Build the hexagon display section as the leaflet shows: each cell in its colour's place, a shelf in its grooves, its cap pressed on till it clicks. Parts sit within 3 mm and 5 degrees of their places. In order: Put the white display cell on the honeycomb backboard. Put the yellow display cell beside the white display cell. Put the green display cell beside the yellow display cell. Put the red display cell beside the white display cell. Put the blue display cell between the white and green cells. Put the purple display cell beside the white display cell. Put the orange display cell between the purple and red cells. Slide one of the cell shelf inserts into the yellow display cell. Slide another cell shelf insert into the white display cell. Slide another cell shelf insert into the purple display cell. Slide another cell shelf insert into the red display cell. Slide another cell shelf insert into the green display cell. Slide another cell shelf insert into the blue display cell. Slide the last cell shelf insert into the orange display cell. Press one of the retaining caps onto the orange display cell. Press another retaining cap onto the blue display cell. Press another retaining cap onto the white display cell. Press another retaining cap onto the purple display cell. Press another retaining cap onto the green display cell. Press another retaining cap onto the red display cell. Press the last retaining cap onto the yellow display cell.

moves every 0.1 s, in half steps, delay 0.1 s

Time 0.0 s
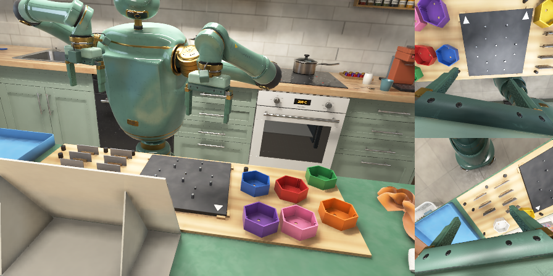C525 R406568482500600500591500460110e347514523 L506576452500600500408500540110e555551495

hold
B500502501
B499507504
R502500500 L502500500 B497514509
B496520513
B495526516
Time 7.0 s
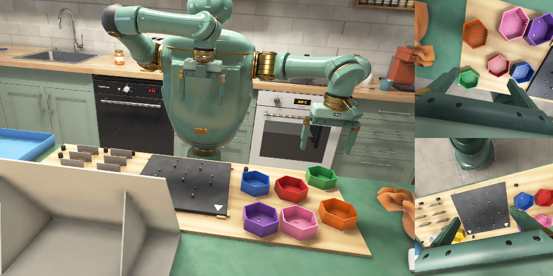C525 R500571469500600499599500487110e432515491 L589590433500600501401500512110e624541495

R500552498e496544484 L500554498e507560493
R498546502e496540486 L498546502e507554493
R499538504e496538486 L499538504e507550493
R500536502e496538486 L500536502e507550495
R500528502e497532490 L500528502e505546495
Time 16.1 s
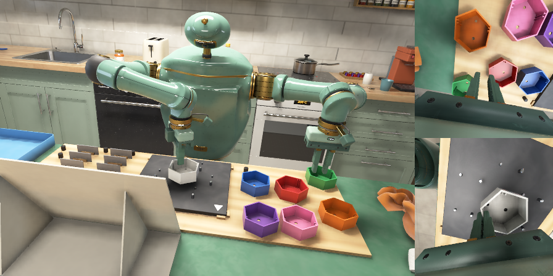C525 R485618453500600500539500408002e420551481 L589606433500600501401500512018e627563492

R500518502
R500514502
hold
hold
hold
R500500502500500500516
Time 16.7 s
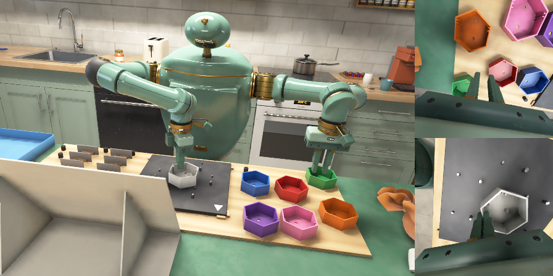C525 R486621453500600500539500408002e420553480 L589606433500600501401500512018e627563492

hold
hold
hold
R498494500
R498486500
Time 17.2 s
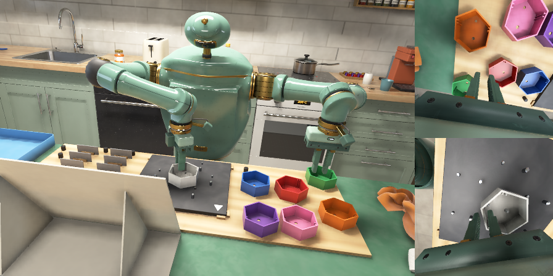C525 R486621453500600500539500408018e420553480 L589606433500600501401500512018e627563492

R500478500
R500470500
R487466496
R466466488
R442472475500498500500
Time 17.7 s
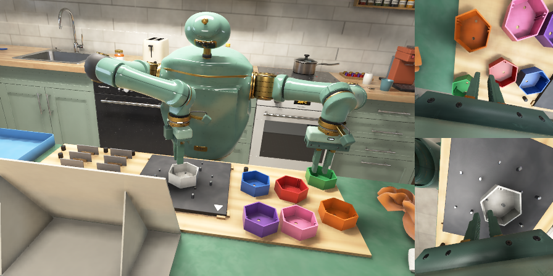C525 R483614452500600500539500408018e419550481 L589606433500600501401500512018e627563492

R421482466
R408490461
R406494457
R406500457
R406502459500498500500
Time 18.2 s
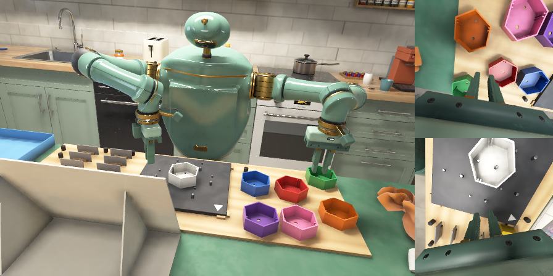C525 R461611442501600500540500408018e407548488 L589606433500600501401500512018e627563492

R406506459
R408512461
R419516466498500502500
R438518473
R455520481498498502500
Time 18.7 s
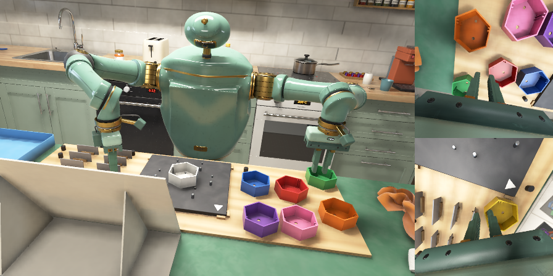C525 R437614432501600500541500409018e398551492 L589606433500600501401500512018e627563492

R472522487
R485518494
R494510499
hold
hold
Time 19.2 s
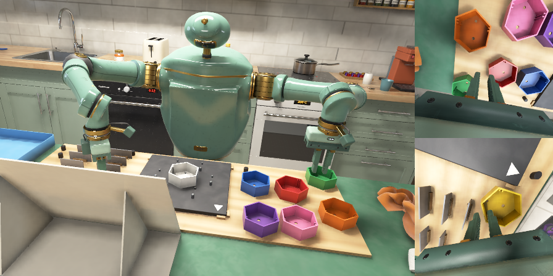C525 R431619429500600500542500409018e397553492 L589606433500600501401500512018e627563492

R500508500
R500518502
R502520502
R500518502
R500514500
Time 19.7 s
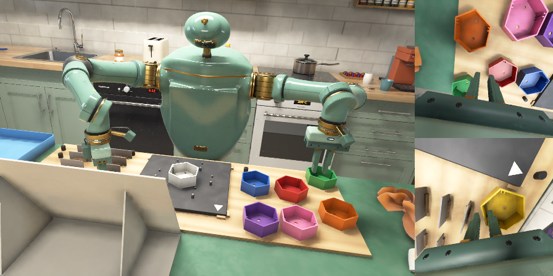C525 R431622429500600499541500409018e397555492 L589606433500600501401500512018e627563492

R500510500
hold
hold
hold
R500500502500500500482
hold
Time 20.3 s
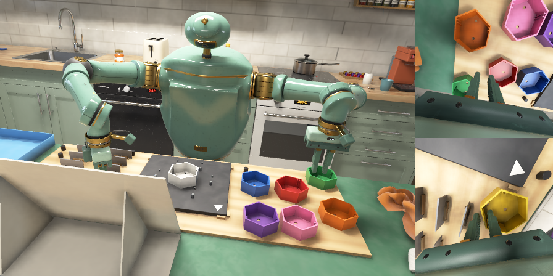C525 R431624429500600499542500409018e397556492 L589606433500600501401500512018e627563492

hold
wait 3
R500492502
R500484502
R500476500
R502470500
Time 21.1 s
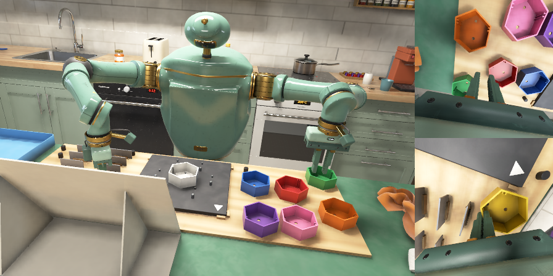C525 R431623429500600500542500409002e397556492 L589606433500600501401500512018e627563492

R510458503
R525450505500502500500
R552448510
R576456513
R588466513
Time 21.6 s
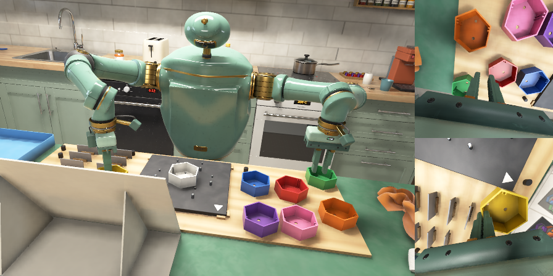C525 R437612430500600499541499409002e399550491 L589606433500600501401500512018e627563492

R593478515500502500500
R593488515
R588496513
R574504511
R556510509500502498500
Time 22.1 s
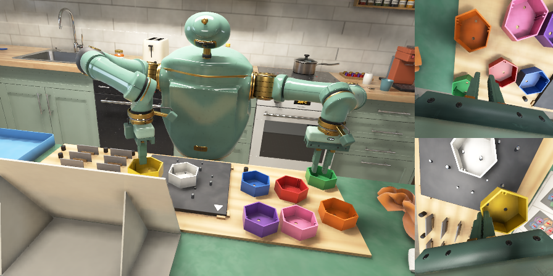C525 R462607433499600499540500408002e412546485 L589606433500600501401500512018e627563492

R537516507
R523518505
R510510503
hold
R500498502
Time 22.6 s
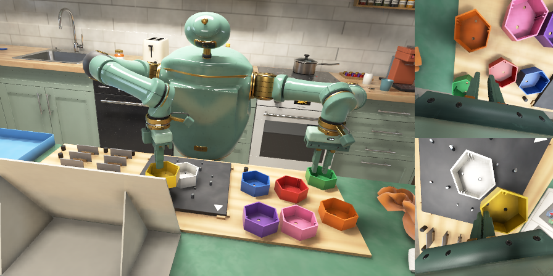C525 R472611435500600500539500408002e418549482 L589606433500600501401500512018e627563492

hold
R500500500
R500508500
R500516502
R500522504
R502524504
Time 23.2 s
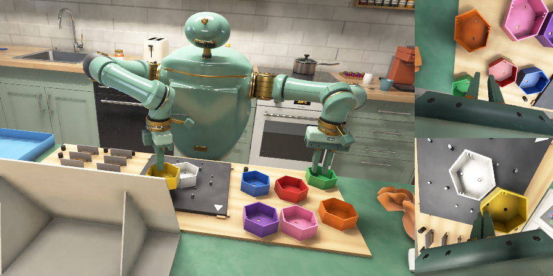C525 R472613435500600500539500408002e418550482 L589606433500600501401500512018e627563492

R502524504
R500522504
R500520502
R500516502
R500514502
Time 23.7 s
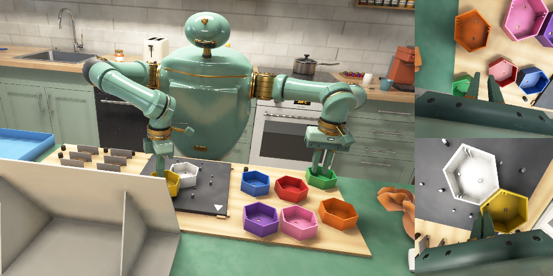C525 R472619435500600500539500408002e417553481 L589606433500600501401500512018e627563492

R500510502
hold
hold
R500502500502500500515
R500502500502500500512
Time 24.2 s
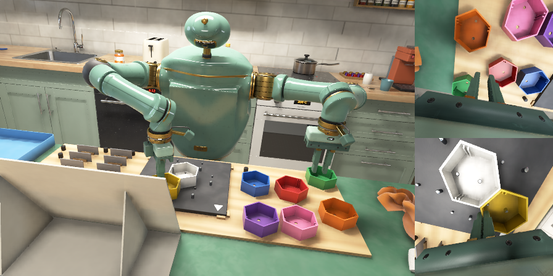C525 R472621435500600500539500408002e417554481 L589606433500600501401500512018e627563492

R500502502500500500500
hold
R498492500
R498484500
R500476502
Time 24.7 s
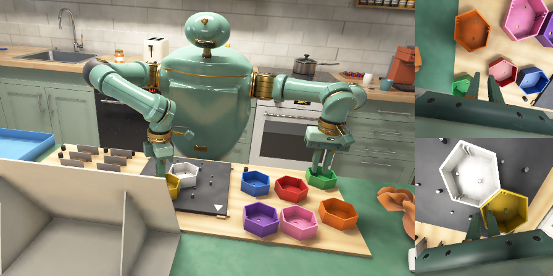C525 R472621435500600500539500408014e417555481 L589606433500600501401500512018e627563492

R500470502
R490460501500504500500
R474450503500512500500
R446450507500516500500
R416456508500516500500
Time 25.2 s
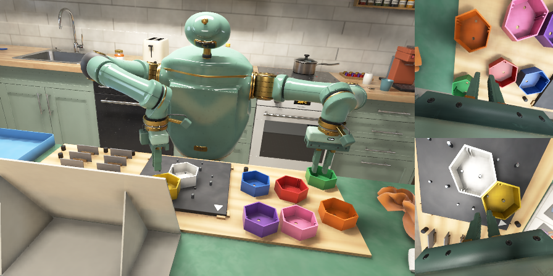C525 R468611436500600500534500406014e415549483 L589606433500600501401500512018e627563492

R399464511500518500500
R393474511500518500500
R391480512500518502500 L501494510
R391484512502518502500 L505482522
R389490512502516500500 L507482541
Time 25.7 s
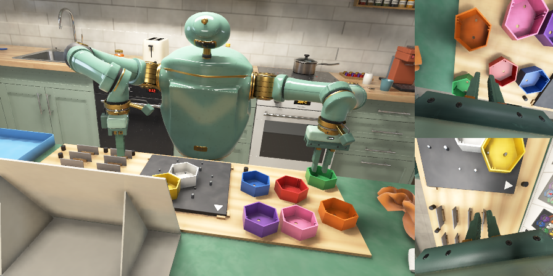C525 R440603439500600499517499402014e398545495 L590605434500600501401500512018e628563493

R389494512500516500500 L510494563
R391498512500518502500 L513512575500500500500
R393500511500518502500 L514534581
R404504510500518502500 L513548569500500500500
R422508508500518502500 L508550547
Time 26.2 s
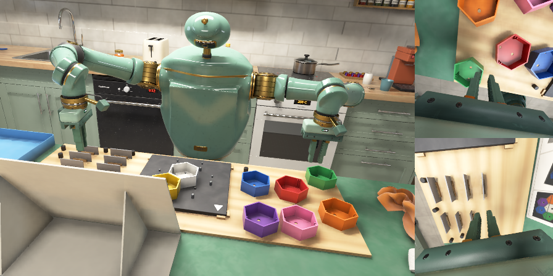C525 R411602442501600500501500400014e384547508 L593608452500600500401500512018e635566506

R442512505500516502500 L505548528
R460516503500516502500e491506509 L502540514
R476514503500514500500e495504505 L501526506
Re498500502
hold
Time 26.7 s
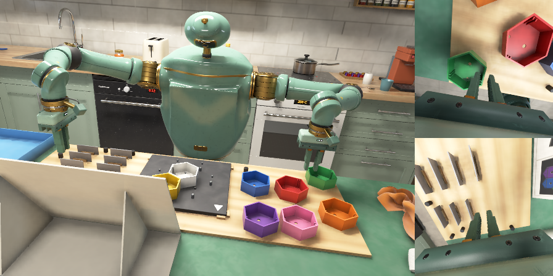C525 R399606443500600500487500401014e380549513 L593618457500600500401500512018e638569513

hold
hold
L500510502
R500500500 L498520502
L498524502
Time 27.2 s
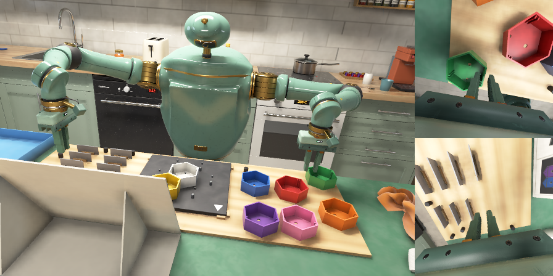C525 R399606443500600500487500401014e380549513 L593620457500600500401500512018e638569513

L500520502
L500516502
L500510500
L500504500
hold
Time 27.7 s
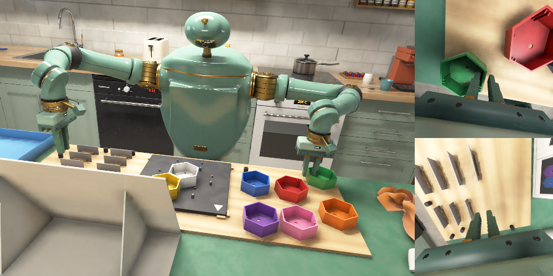C525 R399606443500600500487500401014e380549513 L593625457500600500401500512018e638570513

L500500502
hold
L500500500500498500482
hold
L500498502500500500500
L500498502
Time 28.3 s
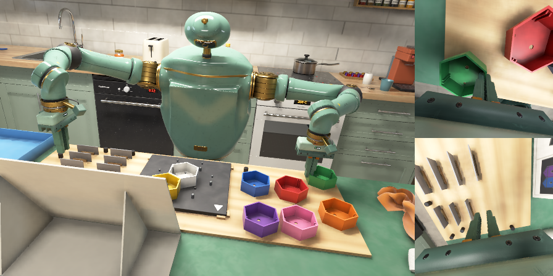C525 R399606443500600500487500401014e380549513 L593625457500600500401500512002e638570513

hold
hold
L500492500
L498482500
L490470501
L478462501
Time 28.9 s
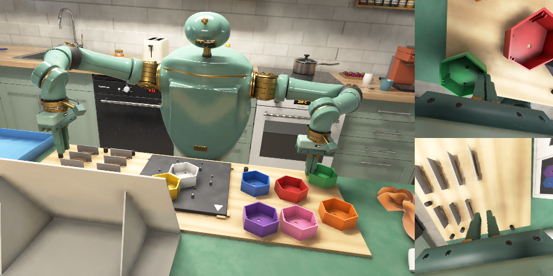C525 R399606443500600500487500401014e380549513 L593622457500600500401500512002e638570513

L457458497
L437460494
L415464495
L401468494
L394474493
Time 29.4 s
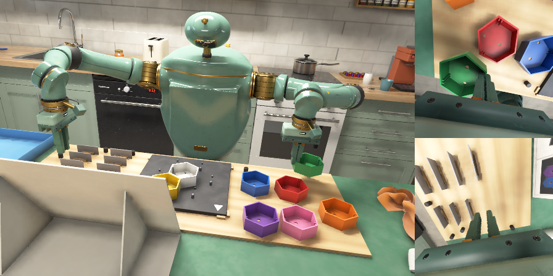C525 R399606443500600500487500401014e380549513 L576612456501600500401501512002e634566502

L394478493
L394482493
L392484493
L392488493
L393490495
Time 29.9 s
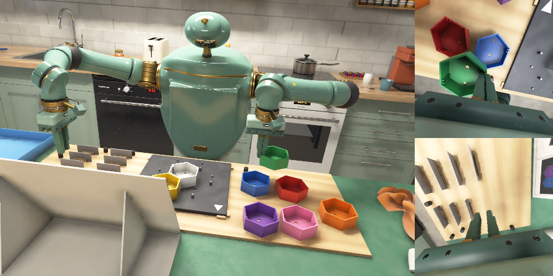C525 R399606443500600500487500401014e380549513 L548607454501600501401501512002e616559480

L392490493
L390492494
L392494493
L392496493
L392496493
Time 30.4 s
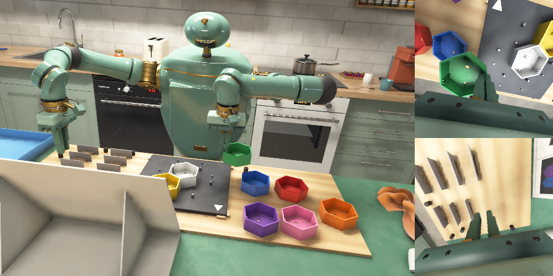C525 R399606443500600500487500401014e380549513 L521605452501600501401501512002e591553466

L390498494
L392500491
L392502491
L392504493e395512501
L394506493e396520507
